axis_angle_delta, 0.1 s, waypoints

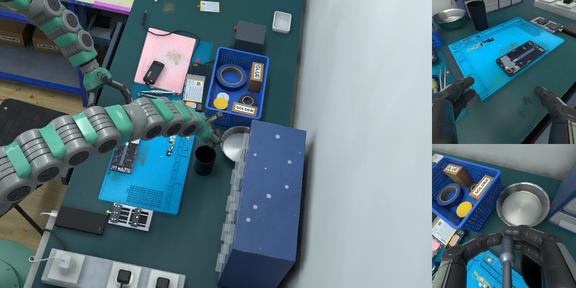R 900 87 112, 58 21 -79, 13 -98 -17, 0, tips 0 -10 130, 12 6 131, -12 9 131. L 613 275 61, 35 -66 -67, -91 -41 -7, 99, tips 0 60 146, 12 -58 147, -12 -56 146. Camera 455 -762 1531, 26 48 -84, 95 -29 13

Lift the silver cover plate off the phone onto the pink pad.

right position: -3.5 0.3 1.9; rotation: -0.39 0.40 0.83 4.8; gripper: 0.0; thumb: 0.0 0.2 -0.2; index: 0.0 -0.2 -0.1; middle: 0.0 -0.4 -0.2
left position: 0.2 -0.5 0.9; rotation: 0.81 0.18 -0.56 13.5; gripper: 8.3; thumb: 0.0 -0.6 0.0; index: 0.0 1.2 0.0; middle: 0.0 1.2 0.0
